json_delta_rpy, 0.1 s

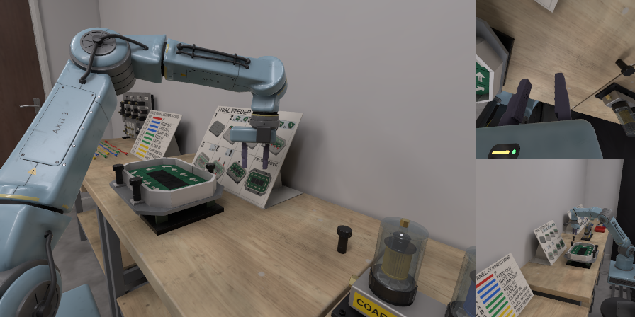R 546 9 153, -1 0 -100, 66 -75 0, 38. Base. Camera 124 -380 315, 64 73 -26, 75 -66 2

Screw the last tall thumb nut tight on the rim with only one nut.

{"arm": {"position": {"x": 5.2, "y": -20.3, "z": -5.8}, "rotation": {"roll": 0.3, "pitch": -0.2, "yaw": 10.7}, "grip": 0.53}}
